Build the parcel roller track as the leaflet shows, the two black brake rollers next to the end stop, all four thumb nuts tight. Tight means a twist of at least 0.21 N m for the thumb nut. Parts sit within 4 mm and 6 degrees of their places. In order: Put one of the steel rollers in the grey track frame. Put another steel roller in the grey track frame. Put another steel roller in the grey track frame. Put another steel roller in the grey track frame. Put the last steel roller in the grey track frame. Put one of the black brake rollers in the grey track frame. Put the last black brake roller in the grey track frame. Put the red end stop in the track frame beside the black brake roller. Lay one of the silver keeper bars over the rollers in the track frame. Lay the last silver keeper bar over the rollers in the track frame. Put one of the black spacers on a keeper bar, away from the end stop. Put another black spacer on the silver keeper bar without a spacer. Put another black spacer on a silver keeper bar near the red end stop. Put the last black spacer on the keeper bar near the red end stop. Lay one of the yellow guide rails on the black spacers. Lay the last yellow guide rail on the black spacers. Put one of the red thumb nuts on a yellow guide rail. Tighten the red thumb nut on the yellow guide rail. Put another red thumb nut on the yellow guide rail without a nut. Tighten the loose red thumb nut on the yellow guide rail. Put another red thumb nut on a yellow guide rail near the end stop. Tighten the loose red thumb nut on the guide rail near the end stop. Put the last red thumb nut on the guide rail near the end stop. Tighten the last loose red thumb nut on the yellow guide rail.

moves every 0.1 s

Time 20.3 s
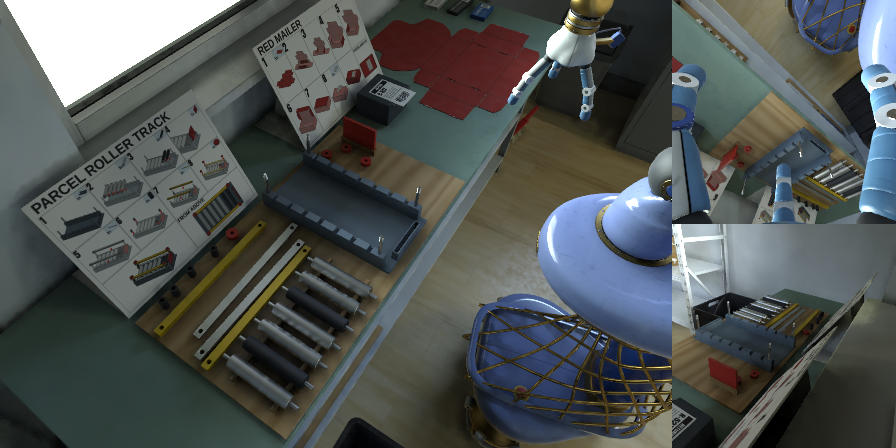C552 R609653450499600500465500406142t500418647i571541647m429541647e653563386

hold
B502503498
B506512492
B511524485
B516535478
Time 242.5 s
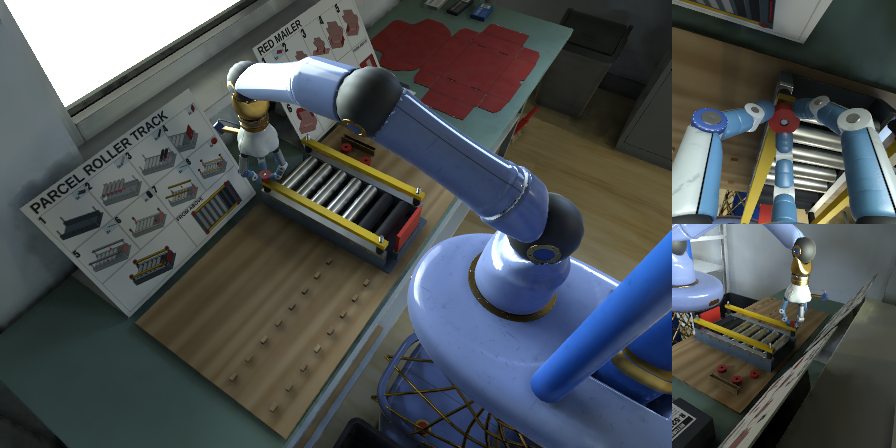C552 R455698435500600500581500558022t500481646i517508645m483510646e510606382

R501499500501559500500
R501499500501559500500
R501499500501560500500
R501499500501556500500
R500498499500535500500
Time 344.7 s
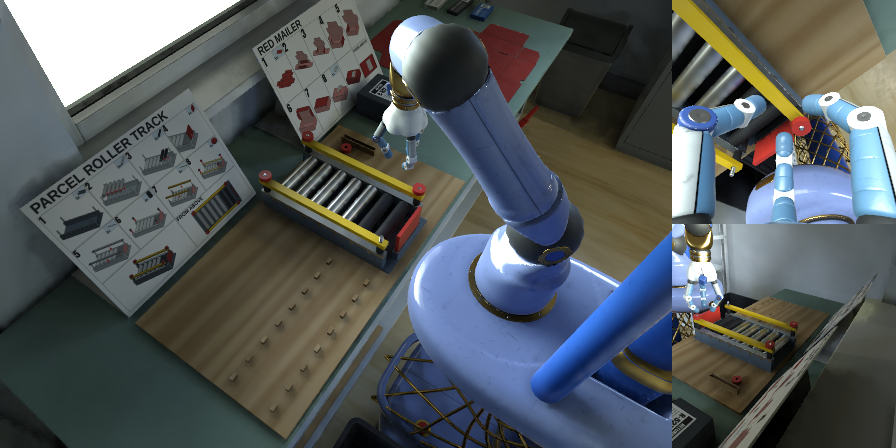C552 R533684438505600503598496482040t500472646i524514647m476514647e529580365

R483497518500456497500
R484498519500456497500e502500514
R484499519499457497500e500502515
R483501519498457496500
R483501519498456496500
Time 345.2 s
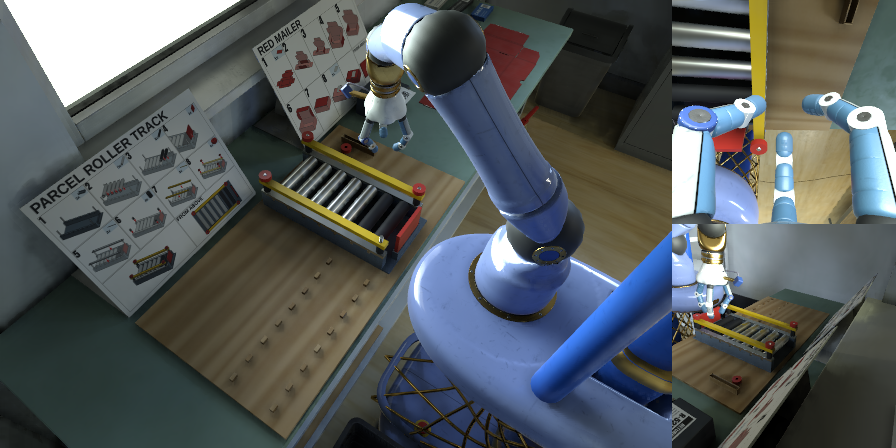C552 R524683448508599506581490558040t500472646i524514647m476514647e530581373

R484502519498456496500
R484503519498456496500
R484504520498457496500
R484504520498457496500
R484505519497456495500
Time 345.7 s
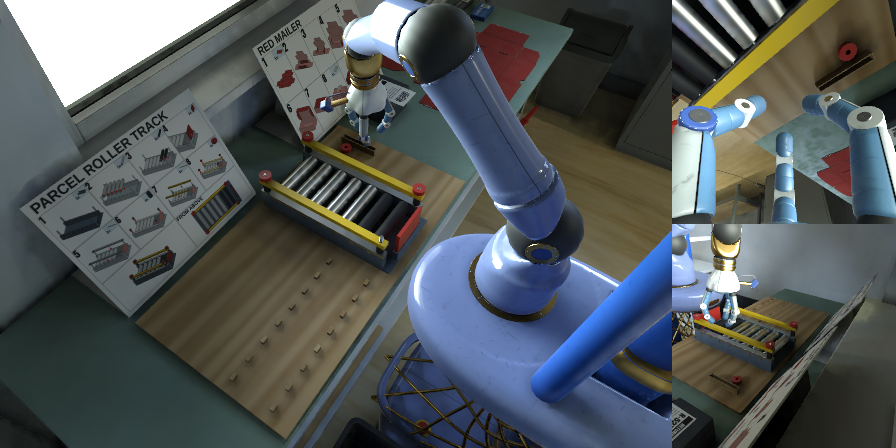C552 R515685458510599510513489599040t500472646i524514647m476514647e530584383

R484507519497456494500
R485509520497457494500e495513518
R486511520497457494500e495514519
R486513521496456494500e496515520
R486515521496456494500
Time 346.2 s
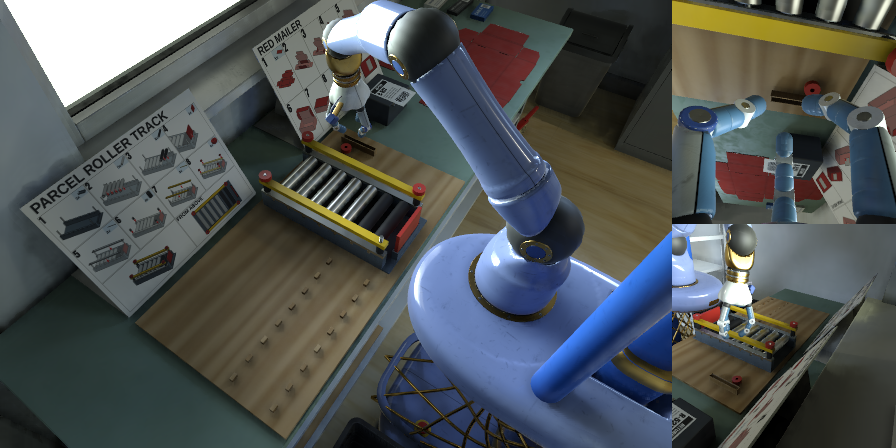C552 R507690469513598512437498577040t500472646i524514647m476514647e527591394

R487519521496457493500
R488522520496458493500
R491527519496461493500
R494531517496466494500
R498531513498479497500
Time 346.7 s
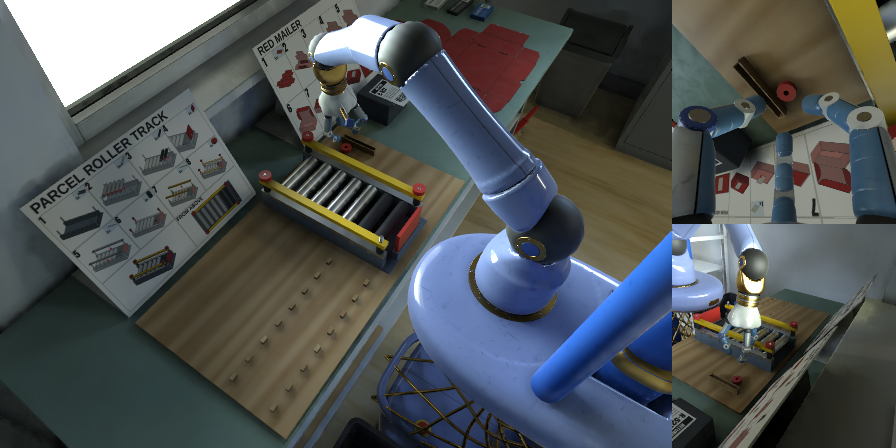C552 R502703479516598515402513515040t500472646i524514647m476514647e526603406

R501528509499491499500
R501516504500497500500
R500506501
hold
hold
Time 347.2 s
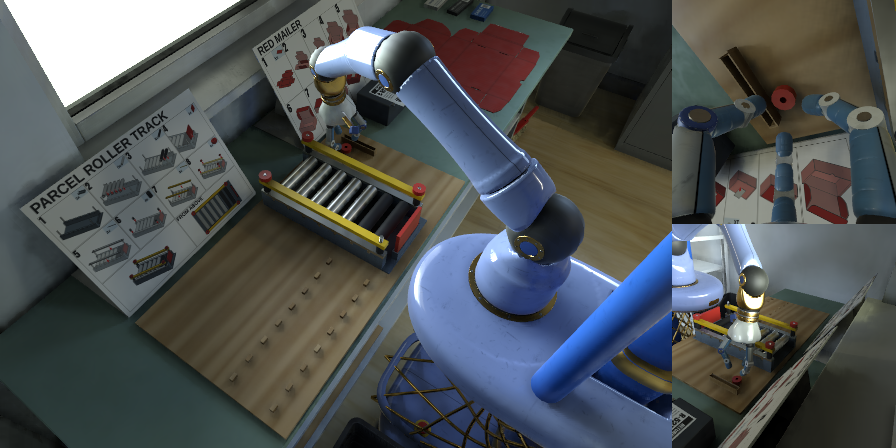C552 R502711482515598515401514506040t500472646i524514647m476514647e525608410

R501507501
R502514502
R503519503
R503518503
R503514502
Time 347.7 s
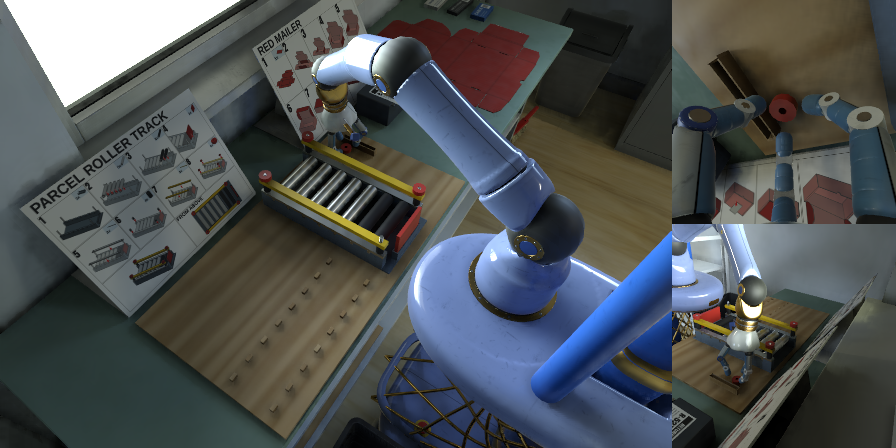C552 R503718483515598515401514507040t500472646i524514647m476514647e524612412

R502509501
hold
R500501500
hold
R500500500
Rt500502500i497499500m502498500
Rt500505500i495498500m504497500
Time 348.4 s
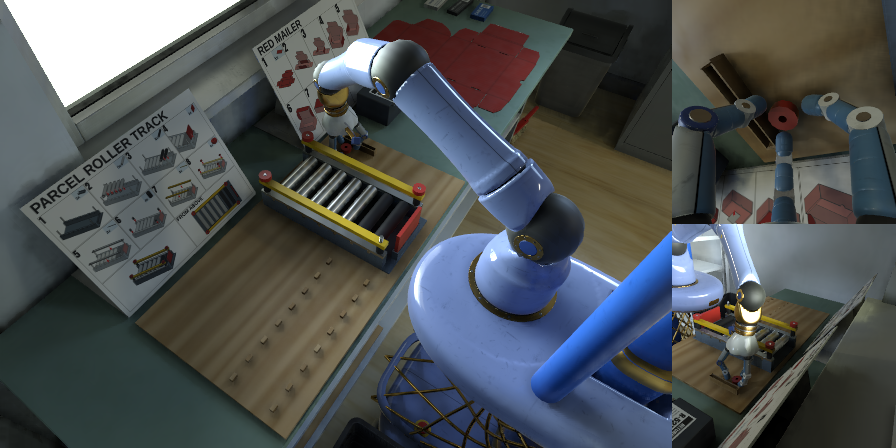C552 R503720483515598516401514507037t500473646i523513647m477513647e524614413

Rm504497500
Rt500505500i496497500m504498500
Rt500505500i496497500m504498500
Rt500502500i497498499m503498499
Rt500510495i487492493m514492493
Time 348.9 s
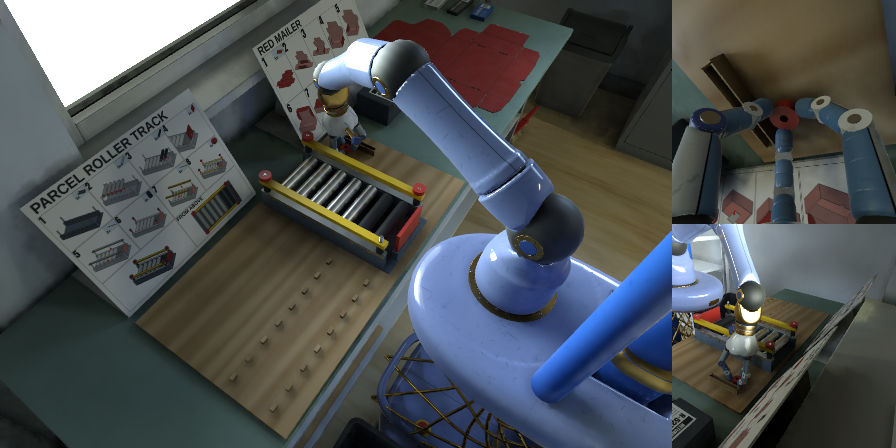C552 R503720483515598516401514507026t500479647i518510647m481511647e524614413

Rt500514493i481489489m519489489
R500498500t500513494i484491491m517490491
R499491499i483493492
R497482497
R497476495
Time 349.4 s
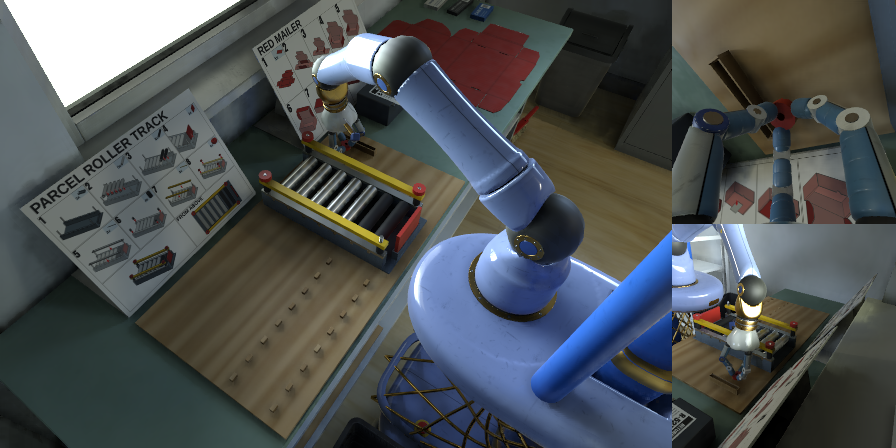C552 R503715482515598516401514507018t500484644i517506645m483507645e525611411

R497477495t500508496i484494492m515494493
R499485497
Rt500507496i485495492m515496493
Ri485495493
Rt500507497
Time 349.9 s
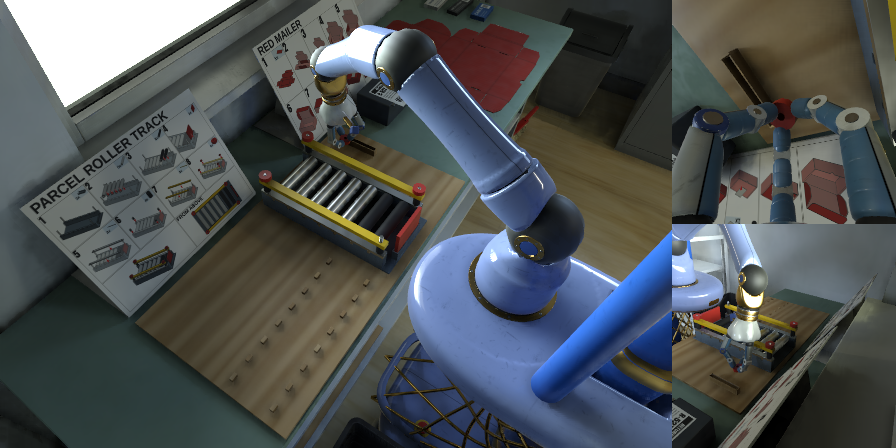C552 R502710481515598516401514507018t500485644i517506645m483507645e525607409

R500498499i485495492
R500488494499496500500
R501476486498492499500
R504469471496483499500
R507469457494475499500
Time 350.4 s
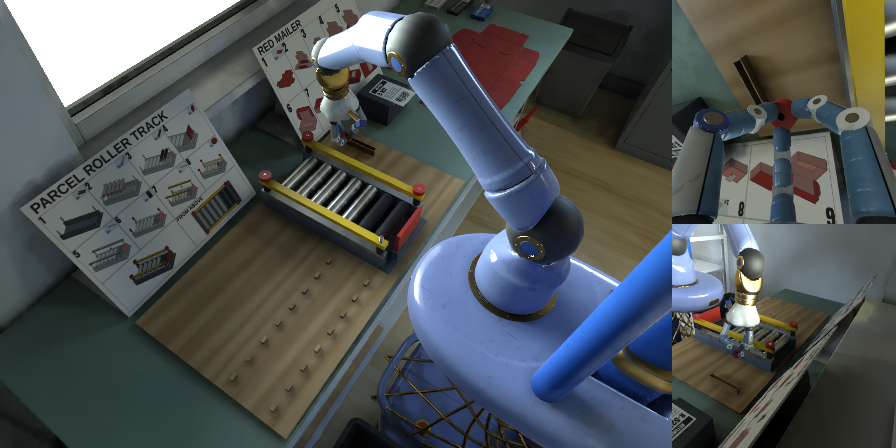C552 R503700472513598515402515488018t500485644i517506645m483507645e529598405

R511472449493471498500
R512477446493470498500e524462470
R512482444492469498500i485495493m514496494
R512484443492469499500
R513486443493469499500
